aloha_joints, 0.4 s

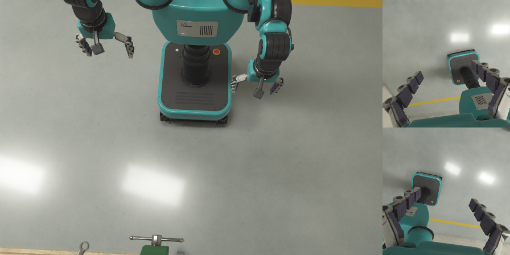R joints 12 -1 111 0 90 -12, 422 -263 1093, 0 0 -100, 0 -100 0, 116. L joints 3 15 129 0 90 -3, 478 199 993, 0 0 -100, 0 -100 0, 116. Torso joints 168. Camera 898 7 1845, -31 -1 -95, -5 100 0
[0.046, 0.266, 2.252, 0.000, 1.570, -0.047, 1.00, 0.215, -0.015, 1.942, 0.000, 1.571, -0.215, 1.00, 0.168]

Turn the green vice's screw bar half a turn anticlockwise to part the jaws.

[0.047, 0.268, 2.254, 0.000, 1.571, -0.047, 1.00, 0.197, -0.021, 1.971, 0.019, 1.487, -0.136, 0.66, 0.168]
